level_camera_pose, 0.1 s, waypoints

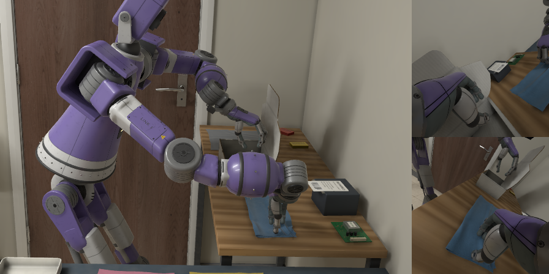R 240 725 1327, 0 100 -1, -2 1 100, 34, tips 15 22 125, 21 71 125, 4 71 125, -12 71 122. L 192 605 1662, 25 97 -4, -95 25 17, 34, tips 15 -22 124, 21 -71 125, 4 -71 125, -13 -72 122. Base. Camera 748, 2 33 94, 100 -6 0
R560681582500600499498501600034t500500500i500500500m500500500r500500500 L548651665525597496405525517034t500500500i500500500m500500500r500500500 B500500500

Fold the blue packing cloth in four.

R560682582500600499499501600034 L548652666525597496405525517033i500502500
